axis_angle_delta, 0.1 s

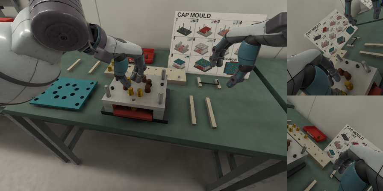R 605 -219 193, 12 2 -99, 98 15 12, 70, tips 22 13 153, 33 103 155, 9 103 154. L 603 66 147, 11 -5 -99, -80 59 -11, 15, tips 20 -41 152, 34 -77 155, 9 -76 154. Base. Camera 259 5 413, 72 4 -70, 6 -100 0

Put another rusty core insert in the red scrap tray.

right position: 0.0 0.0 -0.1; gripper: 7.0; thumb: 0.0 0.0 0.0; index: 0.0 0.0 0.0; middle: 0.0 0.0 0.0
left position: 1.9 -2.3 0.3; rotation: -0.07 0.05 -1.00 8.3; gripper: 1.8; thumb: 0.1 0.2 0.1; index: 0.0 -0.1 0.0; middle: 0.0 -0.2 0.1
base: 0.0 0.0 0.0
